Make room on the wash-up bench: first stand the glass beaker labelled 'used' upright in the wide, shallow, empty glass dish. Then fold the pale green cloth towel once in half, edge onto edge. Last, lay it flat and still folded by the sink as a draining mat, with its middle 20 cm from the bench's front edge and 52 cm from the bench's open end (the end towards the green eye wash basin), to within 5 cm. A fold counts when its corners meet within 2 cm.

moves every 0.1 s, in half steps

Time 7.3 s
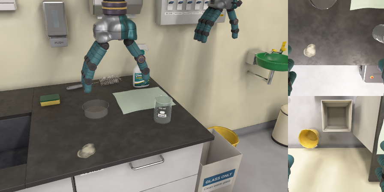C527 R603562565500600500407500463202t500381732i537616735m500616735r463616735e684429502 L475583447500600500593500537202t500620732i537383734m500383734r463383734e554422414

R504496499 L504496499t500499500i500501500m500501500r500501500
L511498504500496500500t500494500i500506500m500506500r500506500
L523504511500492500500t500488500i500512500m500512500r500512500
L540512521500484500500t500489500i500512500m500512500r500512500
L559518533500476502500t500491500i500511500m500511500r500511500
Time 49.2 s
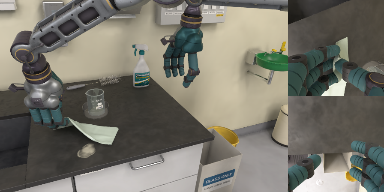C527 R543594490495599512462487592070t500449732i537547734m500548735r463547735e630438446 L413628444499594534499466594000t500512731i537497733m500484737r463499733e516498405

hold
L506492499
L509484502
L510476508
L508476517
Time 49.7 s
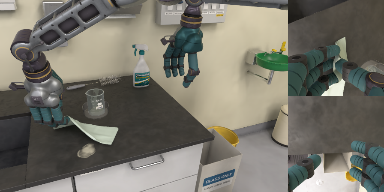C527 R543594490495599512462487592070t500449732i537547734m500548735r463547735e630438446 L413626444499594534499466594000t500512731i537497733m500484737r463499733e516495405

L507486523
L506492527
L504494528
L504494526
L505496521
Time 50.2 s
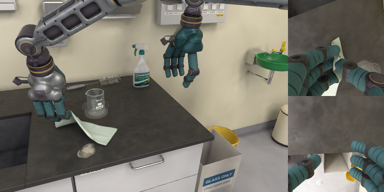C527 R543594490495599512462487592070t500449732i537547734m500548735r463547735e630438446 L414624451500594534499466594000t500512731i537497733m500484737r463499733e517496409

L505494513
hold
hold
hold
L505502486
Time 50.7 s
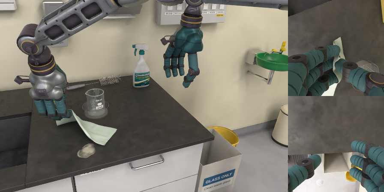C527 R543594490495599512462487592070t500449732i537547734m500548735r463547735e630438446 L414624453500594534499466594000t500512731i537497733m500484737r463499733e517497410

L506508474
L506512466
L504512466
L504514464
L504518466
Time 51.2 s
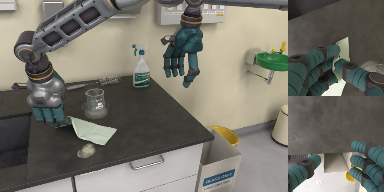C527 R543594490495599512462487592070t500449732i537547734m500548735r463547735e630438446 L414629446500594534499466594000t500512731i537498733m500484737r463499733e516498406

L503522470
L502526475
L500528475
L500526475
L501522477
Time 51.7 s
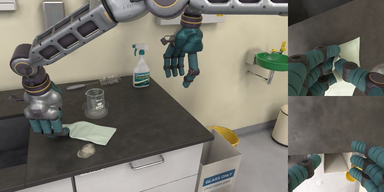C527 R543594490495599512462487592070t500449732i537547734m500548735r463547735e630438446 L413637439500594534499466594000t500512731i537498733m500484737r463499733e515506402

L504518481
L504506491
hold
hold
L492494500
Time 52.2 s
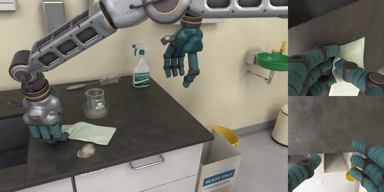C527 R543594490495599512462487592070t500449732i537547734m500548735r463547735e630438446 L413640436500594534499466594000t500512731i537498733m500484737r463499733e515508400

L482494500
L484496500
L494496499e512614474
Le508572484
L512494499
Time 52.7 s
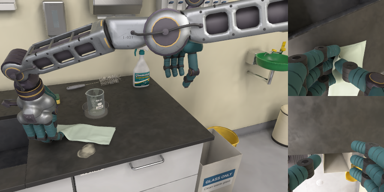C527 R543594490495599512462487592070t500449732i537547734m500548735r463547735e630438446 L408640437500594533499467594000t500512731i537498733m500484737r463499733e516528397

Le503520495
hold
hold
hold
hold
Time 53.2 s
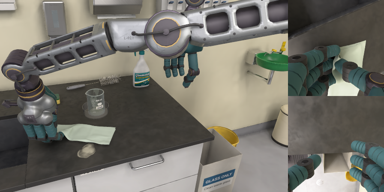C527 R543594490495599512462487592070t500449732i537547734m500548735r463547735e629438446 L408640437500594534499466594000t500512731i537498733m500484737r463499733e517529396

Le498498500
L514490497t500500498i500492501m500504497r500491501e495490503
Lt500522501i500475503m500483499r500475503e497494503
L514490497t500534501i500454502m500469498r500456502
L513490495t500540501i500462501m500472499r500465501
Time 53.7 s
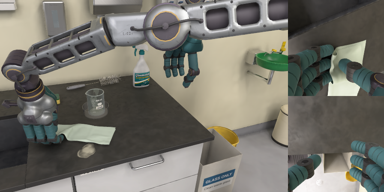C527 R543594490495599512462487592070t500449732i537547734m500548735r463547735e630438446 L408640437500594534499466594027t500527732i537474735m500472735r463476735e516523398

L513490493t500528500i500476499m500482499
L515490484i500483500m500482500r500484500
L517486475i500486500m500483500r500483500
L518476471i500488501m500485500r500484500
L518466473m500490500r500488499
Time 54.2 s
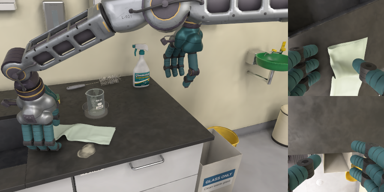C527 R543594490495599512462487592070t500449732i537547734m500548735r463547735e630438446 L410637433499594534499466594084t500555732i537444734m500443734r463444734e515510399

L519446485i500502500m500500501r500499500
L521430493i500505500m500506500r500505500
L521414501m500507500r500507501
L521406503
L521408503
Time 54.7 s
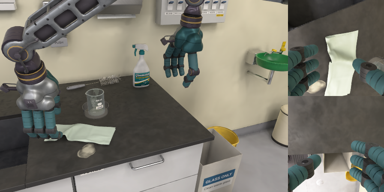C527 R543594490495599512462487592070t500449732i537547734m500548735r463547735e630438446 L414622431498594535499465594081t500555732i537446735m500446734r463446735e517485400

L517418504r500501500
L513438503
L509460502
L506480499
hold
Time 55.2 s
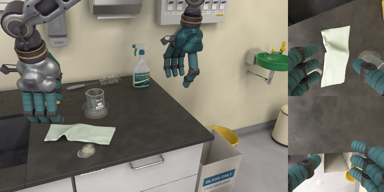C527 R543594490495599512462487592070t500449732i537547734m500548735r463547735e629438446 L417606432499594534499466594081t500555732i537447735m500446734r463447735e520473402

hold
hold
L517502504496502499500t500497500i500503500m500502500r500503500
L531512511492504500500t500492500i500509500m500508500r500509500
L553524523486508501500t500488500i500512500m500512500r500512500
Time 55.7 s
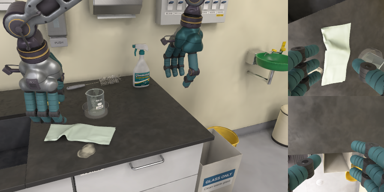C527 R543594489495599512462487592070t500449732i537547734m500548735r463547735e630438446 L420608433500595531501469595076t500553732i537450735m500449734r463450735e520472404

L568532527480510503500t500488500i500512500m500512500r500512500
L580538533476510502500t500489500i500511500m500512500r500506500
L586542533474512502500t500495500i500505500m500505500r500506500
L584546534471514501500t500496500i500504500m500505500
L579546531469514501500m500501500
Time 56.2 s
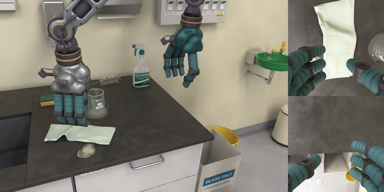C527 R543594490495599512462487592070t500449732i537547734m500548735r463547735e629438446 L440620441500599512511488599049t500540732i537463735m500463734r463463735e528463422

L568544525475510500500m500502500r500502500
L554544520485506499500t500497500i500502500r500502500
L540548511t500499500i500500499r500501500
R503496495 L529552510i500499500
L522544505i500499500
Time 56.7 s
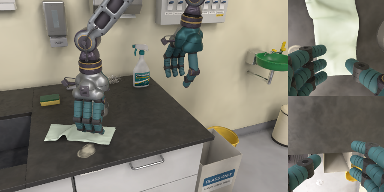C527 R543594489495599512462487592070t500449732i537547734m500548735r463547735e629438446 L452634445500600500516499599044t500537732i537465734m500465734r463465735e532468435

R502496500 L513530503
L508512500
hold
L504494499
hold
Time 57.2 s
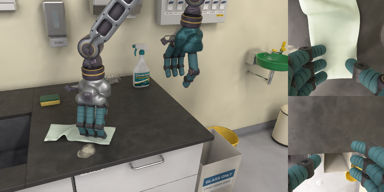C527 R543594490495599512462487592070t500449732i537547734m500548735r463547735e630438446 L454639446501600500516499599044t500537732i537465734m500465734r463465735e532470436

hold
hold
L500496498
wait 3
L502496500
L502498500
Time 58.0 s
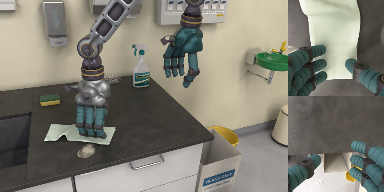C527 R543594490495599512462487592070t500449732i537547734m500548735r463547735e629438446 L454639446501600501516499599044t500537732i537465734m500465734r463465735e531471435

L504500499498500500500
L504502499
L502500500
L501500498
L501500498
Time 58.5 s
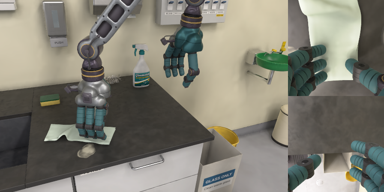C527 R543594490495599512462487592070t500449732i537547734m500548735r463547735e629438446 L453640446501600500516500599044t500537732i537465734m500465734r463465735e531472436

L504500499
L504498499
Lt500501500
L502498500
hold
Lr500499500
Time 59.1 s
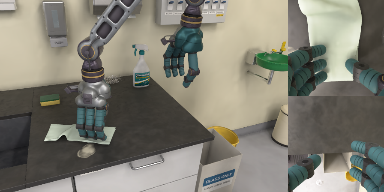C527 R543594490495599512462487592070t500449732i537547734m500548735r463547735e629438446 L454641446501600500516500599045t500538732i537465734m500465734r463465735e531473436

L504498501500498500500
L509498504500492500500
L514498507500486502500
L516498508500484502500
L516498508500484500500t500502501
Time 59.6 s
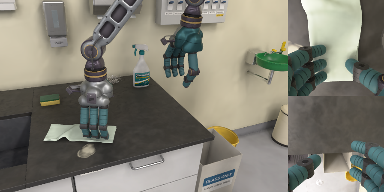C527 R543594490495599512462487592070t500449732i537547734m500548735r463547735e629438446 L456641447500600500506500600045t500538732i537465734m500465734r463465735e533472438

L516500507500484500500
L516500508500484500500
L516500508500482500500
L518500508500482500500
L518500508500484500500
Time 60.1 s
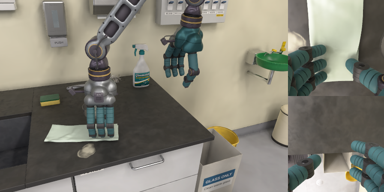C527 R543594490495599512462487592070t500449732i537547734m500548735r463547735e629438446 L459641450500600500490500600045t500538732i537465734m500465734r463465734e535471441

L516500508500484500500
L514500507500486500500
L511500504500490500500
hold
hold
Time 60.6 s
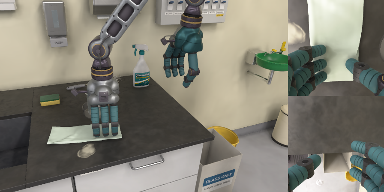C527 R543594490495599512462487592070t500449732i537547734m500548735r463547735e629438446 L461641451500600500481500598045t500538732i537465734m500465734r463465734e536470443

hold
L503482497t500501500
L503464495
L494438491
L483424488t500499500
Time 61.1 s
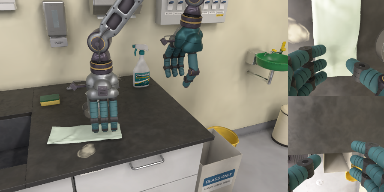C527 R543594490495599512462487592070t500449732i537547734m500548735r463547735e629438446 L460632450499600501482499598046t500539732i537465734m500465734r463465735e538465442

L453432482504500499500
L424454481506500501500
L406474477508500500500
L401484482510500500500
L401484480511500502500
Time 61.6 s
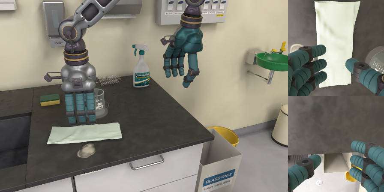C527 R543594490495599512462487592070t500449732i537547734m500548735r463547735e629438446 L440623446500600505482495598045t500538732i537465734m500465734r463465735e531469433

L403484482511500504500
L410484482512500505500
L418488482510500506500
L438490488508500506500
L461494493508500506500
